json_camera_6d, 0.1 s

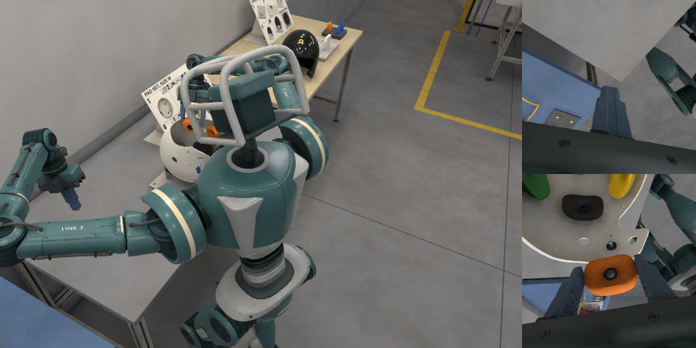R -251 -189 1420, -12 97 22, 99 14 -8, 61. L -523 88 1097, 17 82 55, 98 -11 -14, 0. Base. Camera 1151, 4 -73 -68
{"right": {"position": [-0.251, -0.189, 1.420], "rotation": [0.112, -0.206, 0.972, 0.986, 0.143, -0.084], "gripper": 0.061}, "left": {"position": [-0.523, 0.088, 1.097], "rotation": [0.049, -0.567, 0.822, 0.985, -0.111, -0.135], "gripper": 0.000}, "base": [0.000, 0.000, 0.000]}

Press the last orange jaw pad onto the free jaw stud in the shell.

{"right": {"position": [-0.251, -0.188, 1.420], "rotation": [0.111, -0.206, 0.972, 0.986, 0.144, -0.082], "gripper": 0.051}, "left": {"position": [-0.523, 0.088, 1.097], "rotation": [0.049, -0.567, 0.822, 0.985, -0.111, -0.135], "gripper": 0.000}, "base": [0.000, 0.000, 0.000]}
